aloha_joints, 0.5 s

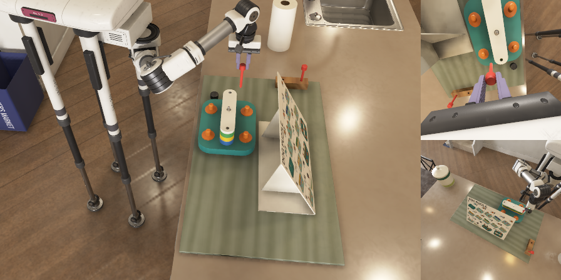R joints 61 112 -62 104 -60 109 -50, 647 -19 262, 0 0 -100, -97 -24 0, 23. Torso joints 636. Base. Camera 907 -1192 1226, -20 62 -76, 95 32 1
[1.065, 1.960, -1.079, 1.813, -1.045, 1.907, -0.877, 0.21, 0.636, 0.000, 0.000, 0.000]

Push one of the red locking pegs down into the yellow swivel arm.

[1.255, 1.953, -1.099, 1.752, -1.079, 1.925, -1.137, 0.17, 0.634, 0.000, 0.000, 0.000]
